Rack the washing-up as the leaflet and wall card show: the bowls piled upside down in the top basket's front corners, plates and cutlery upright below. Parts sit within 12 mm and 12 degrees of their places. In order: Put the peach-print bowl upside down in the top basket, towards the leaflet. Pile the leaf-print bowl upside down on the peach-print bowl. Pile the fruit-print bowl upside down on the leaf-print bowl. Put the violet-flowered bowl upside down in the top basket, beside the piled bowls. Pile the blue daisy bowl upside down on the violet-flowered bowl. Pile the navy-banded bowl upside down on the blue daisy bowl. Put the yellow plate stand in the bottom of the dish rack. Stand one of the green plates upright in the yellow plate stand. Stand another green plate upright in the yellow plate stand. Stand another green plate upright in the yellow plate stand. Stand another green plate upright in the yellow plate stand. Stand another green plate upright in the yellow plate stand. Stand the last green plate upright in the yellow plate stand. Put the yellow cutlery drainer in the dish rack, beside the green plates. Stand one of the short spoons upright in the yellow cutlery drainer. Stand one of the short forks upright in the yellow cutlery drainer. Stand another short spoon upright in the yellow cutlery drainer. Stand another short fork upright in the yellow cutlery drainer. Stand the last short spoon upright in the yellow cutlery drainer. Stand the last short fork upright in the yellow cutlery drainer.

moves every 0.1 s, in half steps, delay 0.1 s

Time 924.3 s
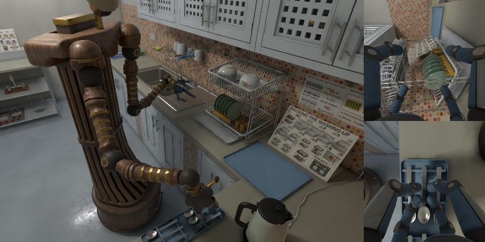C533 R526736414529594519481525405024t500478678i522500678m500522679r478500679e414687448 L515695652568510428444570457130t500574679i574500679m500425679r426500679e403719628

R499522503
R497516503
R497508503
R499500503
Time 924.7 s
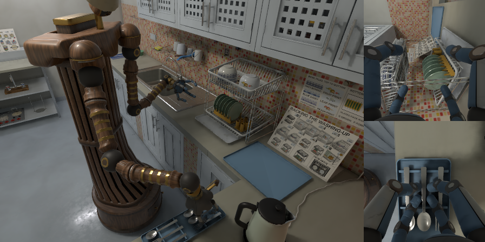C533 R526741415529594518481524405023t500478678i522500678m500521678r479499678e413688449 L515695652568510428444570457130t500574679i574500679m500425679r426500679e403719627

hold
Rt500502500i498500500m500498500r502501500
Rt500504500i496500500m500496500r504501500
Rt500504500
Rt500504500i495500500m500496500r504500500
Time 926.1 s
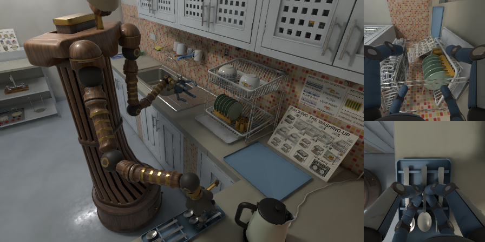C533 R527741415529594518481524405011t500485678i514501677m502516678r483499678e414688449 L515695652568510428444570457130t500574679i574500679m500425679r426500679e403719628

Ri498498499
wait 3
R499494503
R499486503
R498472501m497495497r505503497
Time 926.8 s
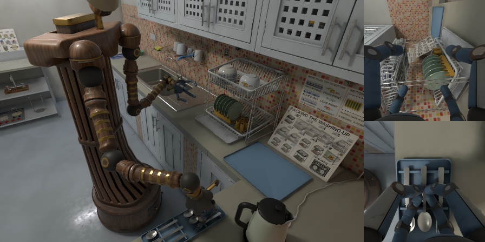C533 R527740415529594518481524405011t500485678i514500677m502516678r483499678e414688449 L515695652568510428444570457130t500574679i574500679m500425679r426500679e403719628

R496462499
R498456501
R501456502i499498500m497496498
R499472504
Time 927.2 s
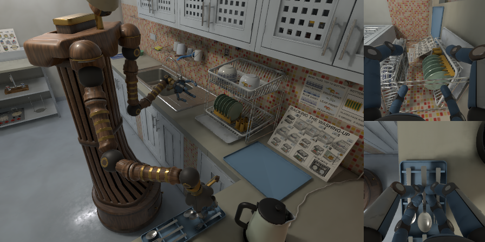C533 R527732415529594517481524405011t500485678i514500677m502516678r483499678e414686447 L515695652568510428444570457130t500574679i574500679m500425679r426500679e403719628

R499490503
Rr505503498
Ri500499500m496497498
R498490505
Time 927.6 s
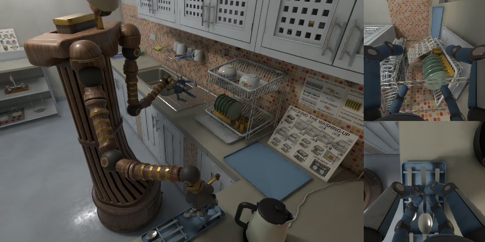C533 R527731415529594518481524405011t500485677i514499678m502516678r483499678e414686447 L515695652568510428444570457130t500574679i574500679m500425679r426500679e403719628

R497462520497496499500t500501500
R493436541494492496500e490500497
R487444558489484493500
R483466570484476491500i499499499m497496498
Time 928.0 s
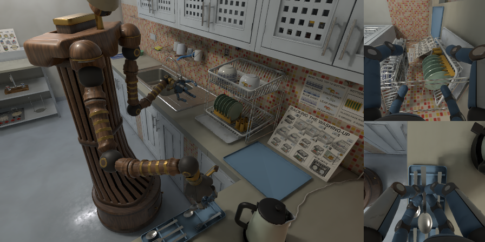C533 R525721422531594515488519403011t500486678i515499678m501516678r483499678e411688447 L515695652568510428444570457130t500574679i574500679m500425679r426500679e403719627

R485478571483472487500i498499499m497495498r506503497
R487480571483470487500r507503497
R487480571481470488500e474528522
R485480571481470488500e472526523
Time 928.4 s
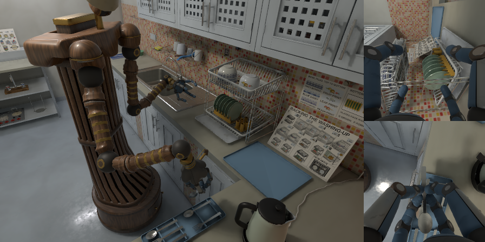C533 R523716437538592508511504401010t500486678i515499678m501516678r484499678e404695454 L515695652568510428444570457130t500574679i574500679m500425679r426500679e403719628

R484480572483470487500e476526528
R484482574483472487500m496495497e477524532
R488482572481472488500
R490482572481470488500
